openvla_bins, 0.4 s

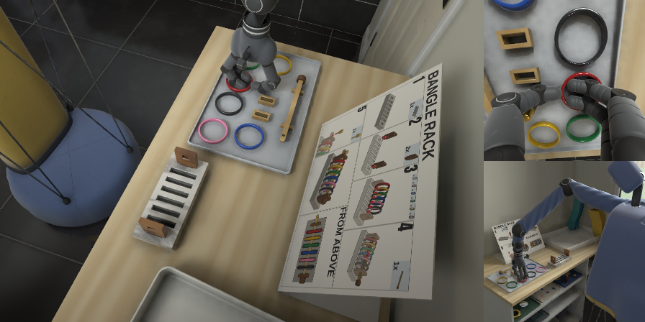R 20 -199 892, -6 50 86, -89 -42 18, 7, tips 0 -16 158, 15 14 160, -15 14 160. Base. Camera 678, 6 -50 -86

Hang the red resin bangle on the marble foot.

128 127 126 128 128 128 0 128 128 128 128 128 128 128 128 128 128 128 128
